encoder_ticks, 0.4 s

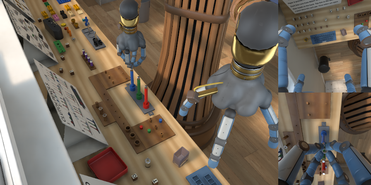R joints -27 -13 8 112 2 -99 -82, 426 -140 186, 0 0 -100, -19 98 0, 14, tips 0 -16 178, 17 0 179, 0 17 178, -16 0 178. L joints 7 52 3 61 -2 -113 80, 849 359 480, 0 0 -100, 0 -100 0, 195, tips 0 110 179, 110 0 179, 0 -110 179, -110 0 179. Torso joints 632. Camera 1302 361 1020, -61 -33 -72, -45 89 -2
1744,1902,2144,3322,2069,920,1114,14,0,-16,178,17,0,179,0,17,178,-16,0,178,2133,2634,2077,2746,2022,765,2959,195,0,110,179,110,0,179,0,-110,179,-110,0,179,632

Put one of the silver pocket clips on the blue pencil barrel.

1744,1902,2144,3305,2069,938,1114,10,0,-15,178,13,0,176,0,15,177,-13,0,176,2133,2634,2077,2746,2022,765,2959,195,0,110,179,110,0,179,0,-110,179,-110,0,179,632
